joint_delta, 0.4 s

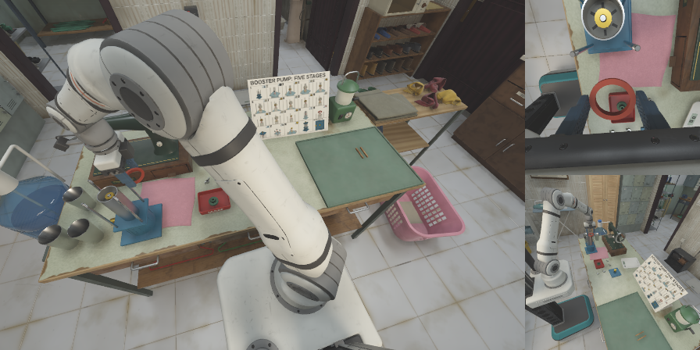R joints -45 28 94 0 59 -42, 452 392 306, 0 -1 -100, 100 -4 0, 60. Torso joints 580. Base. Camera -7 128 801, 56 -17 -81, -30 -96 0

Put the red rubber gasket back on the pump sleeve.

R446576348503575552497 B500500500
